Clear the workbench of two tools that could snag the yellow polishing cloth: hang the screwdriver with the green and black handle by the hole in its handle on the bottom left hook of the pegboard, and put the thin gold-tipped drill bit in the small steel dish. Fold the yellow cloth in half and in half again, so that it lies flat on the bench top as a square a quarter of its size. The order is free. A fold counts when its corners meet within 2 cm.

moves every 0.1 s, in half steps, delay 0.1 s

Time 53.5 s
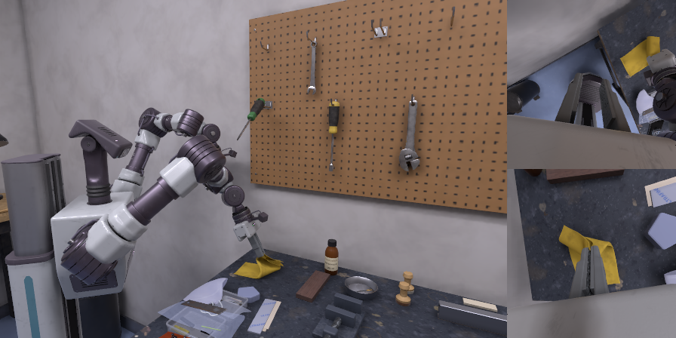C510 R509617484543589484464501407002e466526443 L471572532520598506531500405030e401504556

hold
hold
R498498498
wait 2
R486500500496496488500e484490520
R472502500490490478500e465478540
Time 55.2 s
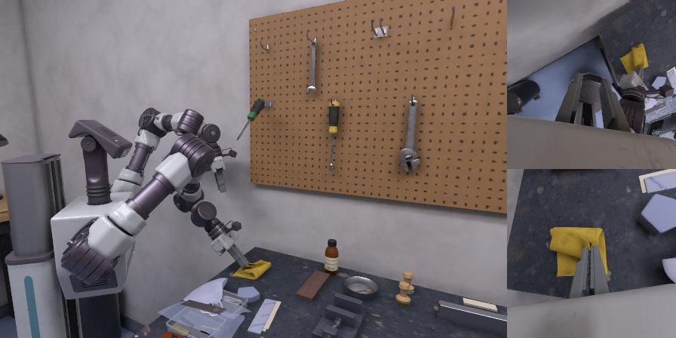C510 R496625484564575482474499403002e457526460 L471572532520598506531500405030e401504556

R488514496
hold
hold
hold
hold
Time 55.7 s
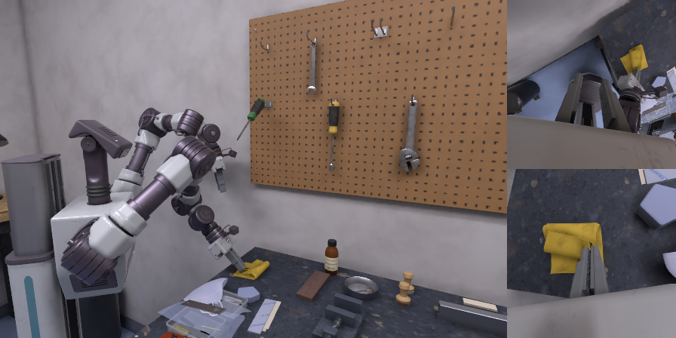C510 R494628483564575482474499404002e457528462 L471572532520598506531500405030e401504556

R498498498500500498500
R500498496
hold
R500500496
hold
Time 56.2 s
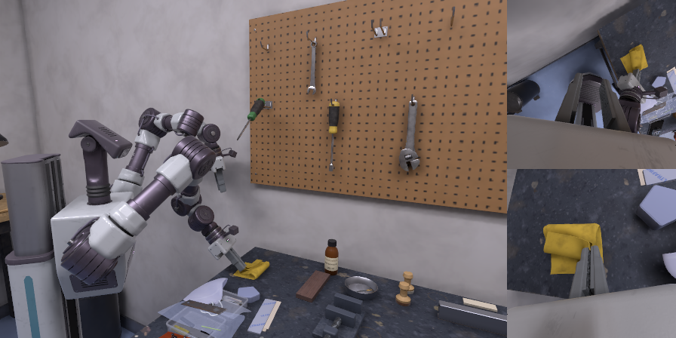C510 R494628483565574482474499404002e457528462 L471572532520598506531500405030e401504556

hold
hold
R496496500500486498500
R496494504500472496500
R496492506502464494500
R496492504500464494500e502490482
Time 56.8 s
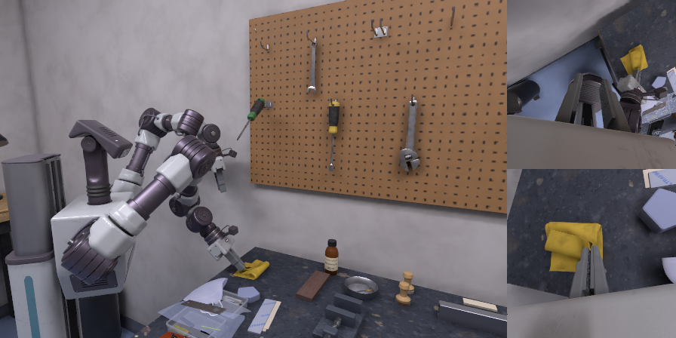C510 R494628483567573488483499401002e457527461 L471572532520598506531500405030e401504556

R496492504500464494500
R496492506500468494500
R496496502500480496500
R498498500500492498500
hold
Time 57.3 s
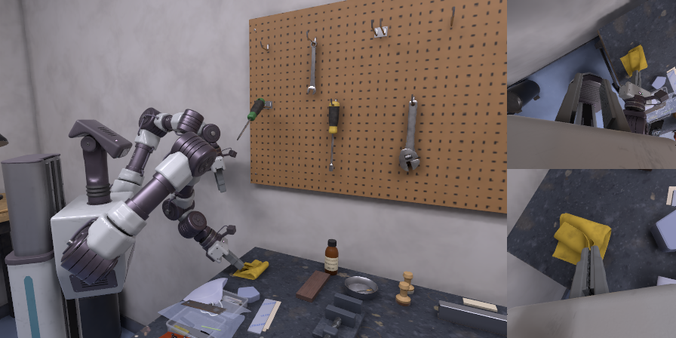C510 R493626485571570507511499401002e458525456 L471572532520598506531500405030e401504556

hold
hold
hold
R496500498500500500520
R496502500
R496502500
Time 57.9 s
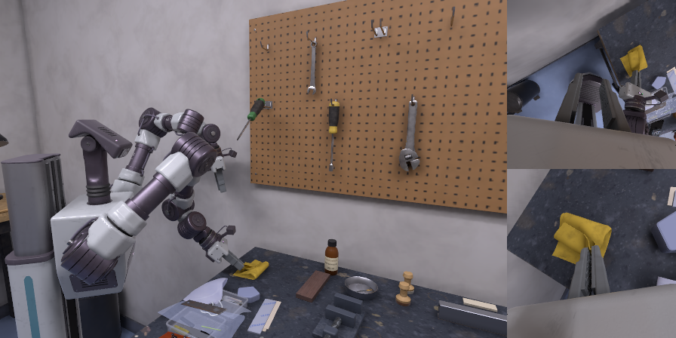C510 R493626485571570508512499401007e458525456 L471572532520598506531500405030e401504556

R496498500
R488484504
R480468508
R478460506500506504500
R480460502500514510500
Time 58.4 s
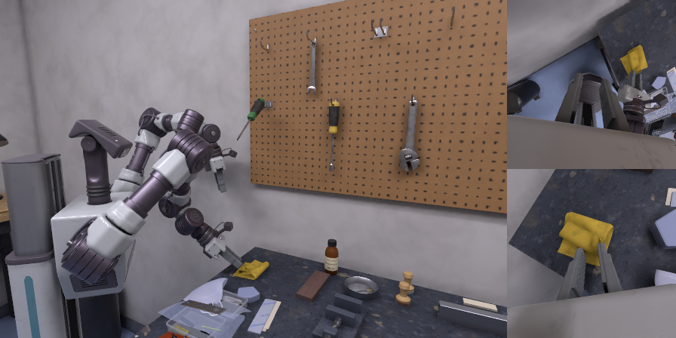C510 R490623486571570508511499401022e456522457 L471572532520598506531500405030e401504556

R486462498500524518500
R490464494500526522500
R494476496500518516500
hold
hold
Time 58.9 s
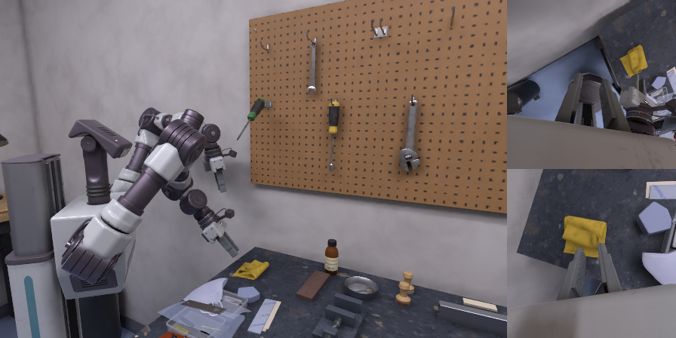C510 R487615486561579496494499400022e453516449 L471572532520598506531500405030e401504556

hold
R524506496506522516520
R548514497512542532500
R560520497514552538500e554540475
R556520499512552538500e546542491
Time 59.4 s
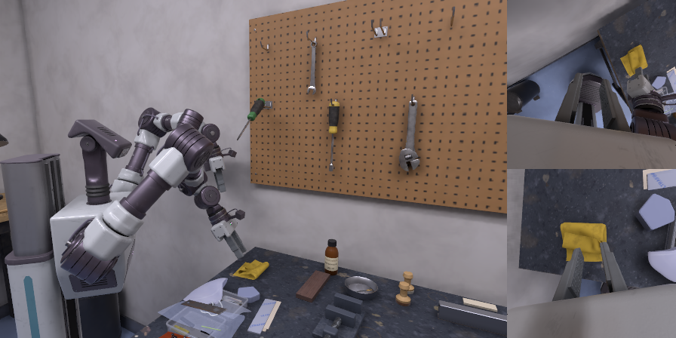C510 R494617486548587489475502403034e458519445 L471572532520598506531500405030e401504556

R548520499512546534500e542544497
R540526499512540528500
R530534496510530520500
R520538498508522512500
R506534498
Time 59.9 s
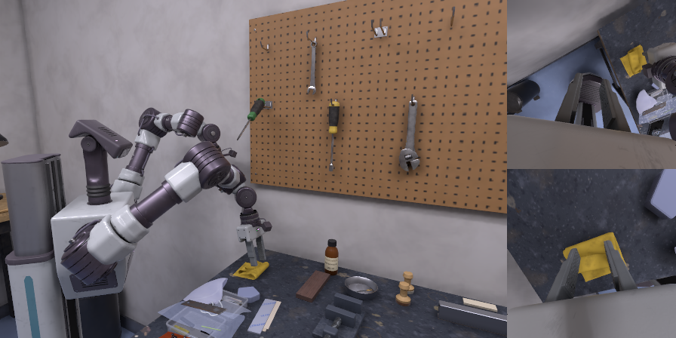C510 R505624486518597486442499419042e469530444 L471572532520598506531500405030e401504556

R496526502504504500500
R486516506504498502500
R482510508506496506500
R478504510506496510500
R480500510508496510500
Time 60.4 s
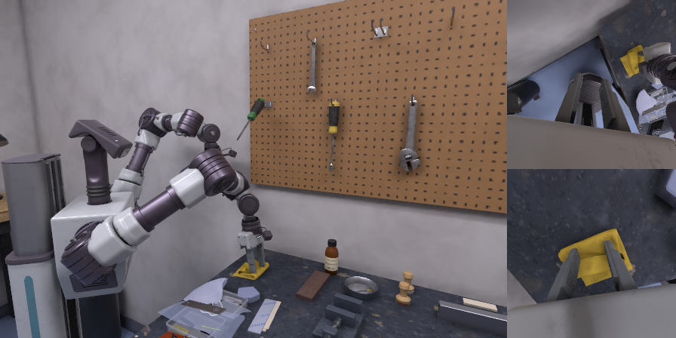C510 R503630487513599490440500420042e472535443 L471572532520598506531500405030e401504557

R486498506506496506500
hold
hold
hold
R500498498504504494500
R500496498508510488500
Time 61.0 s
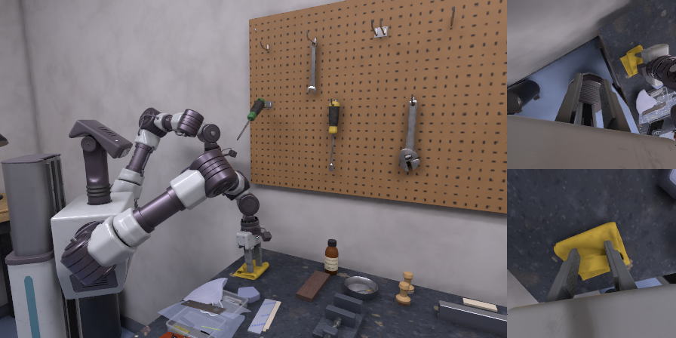C510 R501630489510599493442500418042e473535441 L471572532520598506531500405030e401504556

R502494494506520488500
R502496492500526494500
R504498492496530498500
R502500494494528498500
R502500494496518498500
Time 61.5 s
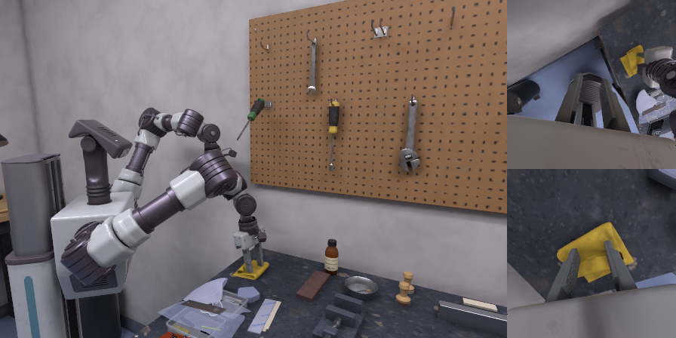C510 R502629488515599492429506430042e474535439 L471572532520598506531500405030e401504556

hold
R498498498
hold
R498498500500498502500
R498500500496496506500
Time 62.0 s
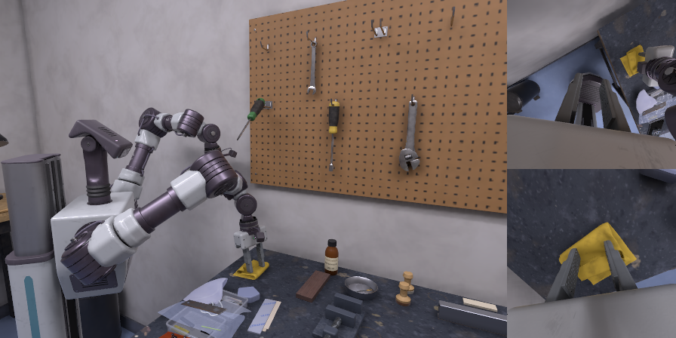C510 R502629487515598489423505436042e473536441 L471572532520598506531500405030e401504556

R496502500492492510500
R496502500490490512500
R496502500490488510500
R494502502496484508500
R492500504502480506500
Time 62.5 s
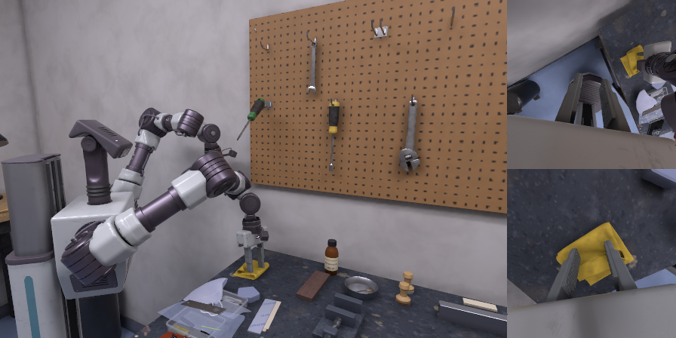C510 R502630487508598484428494431042e472537447 L471572532520598506531500405030e401504556

R492498504504478504500e498494496
R492498504504478504500e496492496
R490498506504480504500
R490500506504480504500
R494500504504488504500
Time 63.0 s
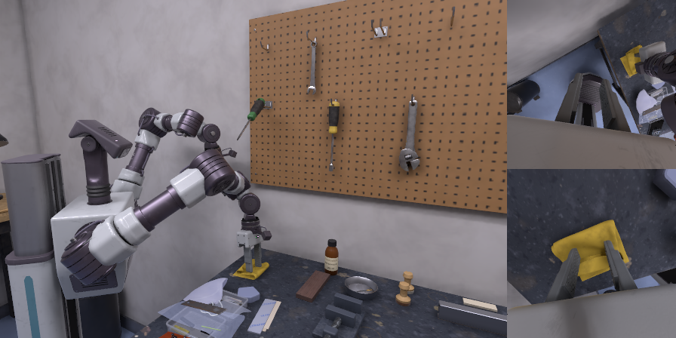C510 R500630489506599487443493418042e472535446 L471572532520598506531500405030e401504556

R498498500502496502500
hold
hold
R488500504506496508500
R480500510512490518500
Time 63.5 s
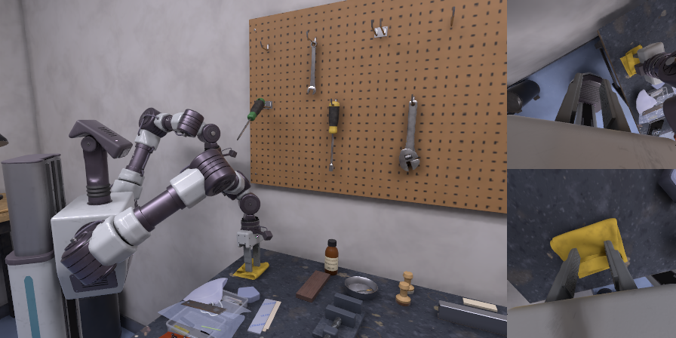C510 R499630490505599489447493415042e472535445 L471572532520598506531500405030e401504556

R474498512514490524500
R474494512514492522500
R472490512512494518500
R472488512508494514500
R474484512504496506500
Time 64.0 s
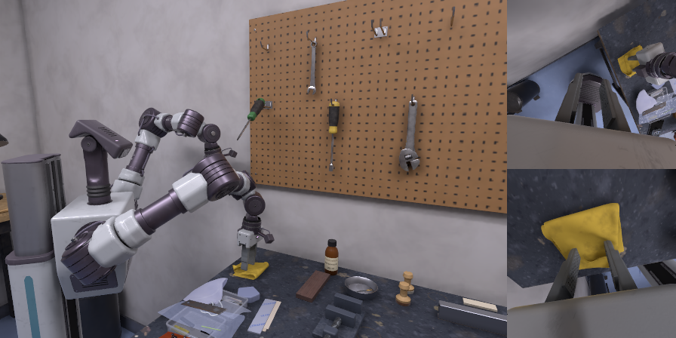C510 R494629493489599499455494411042e475537440 L471572532520598506531500405030e401504556

R478476512502496496500
R484460508502498486500
R488450506502498480500
R494464502500500484500
hold
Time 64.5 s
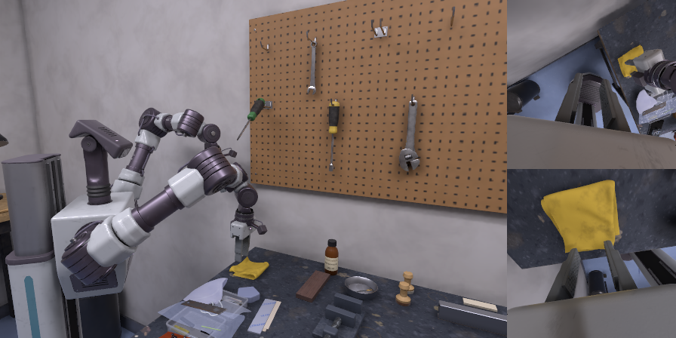C510 R489622496494600501458499409042e472532438 L471572532520598506531500405030e401504556

hold
hold
hold
hold
R512508494500502498519
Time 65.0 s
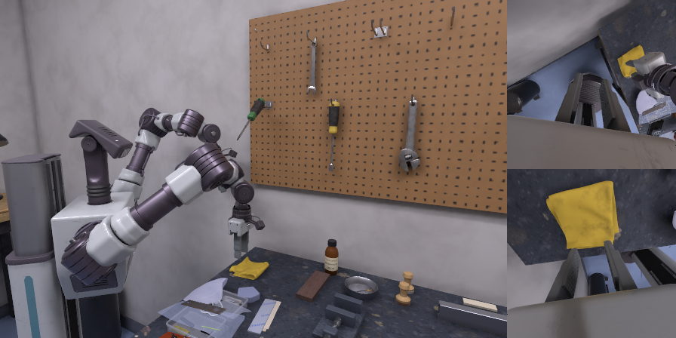C510 R489620496497600501457500410042e471531438 L471572532520598506531500405030e401504556

R528520490498504496500
R532528490498506496500
R524530494498504496500
R508528498
R494524504
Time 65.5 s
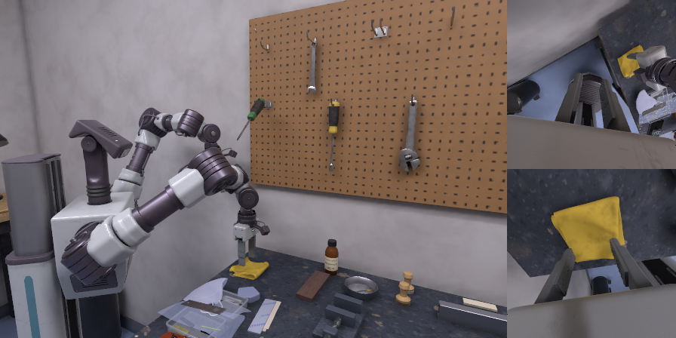C510 R494626494499600500455499411061e473534439 L471572532520598506531500405030e401504556

R484514506
R480508508
R478502510
R480504508
R486508504e500502508
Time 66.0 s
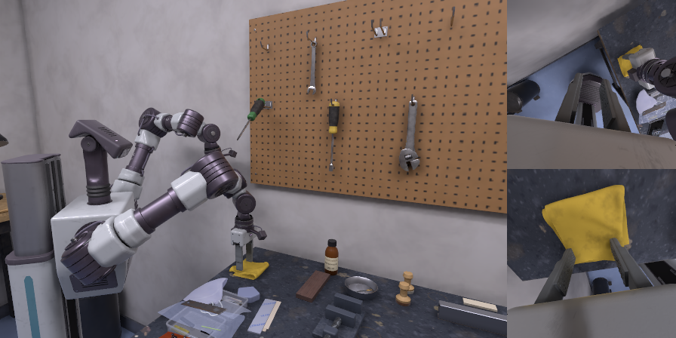C510 R491629496500600499455499411061e474536441 L471572532520598506531500405030e401504556

R494512502e502504506
R498508500
R498500498
R500478496
R506454492500502502490
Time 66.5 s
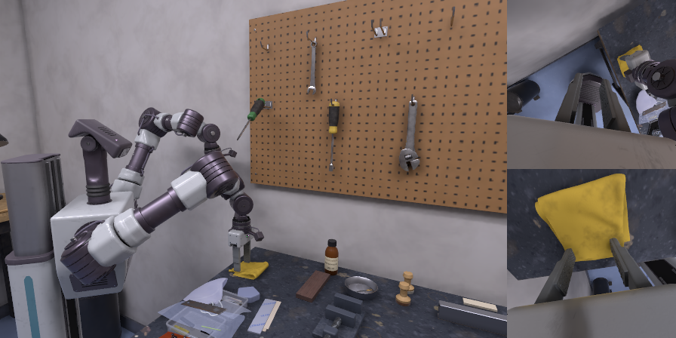C510 R490631497500600500454500411061e474536442 L471572532520598506531500405030e401504557

R518456474504502508490
R531478454510500516461
R541498441512500520500
R541510443510500520500
R526524462506500514500
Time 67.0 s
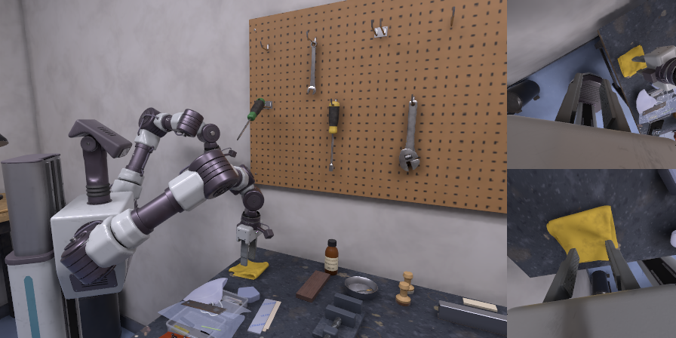C510 R496624489490599505454500411042e475535432 L471572532520598506531500405030e401504557

R510534482
R502530494
R500520498
R504510496
R508504492
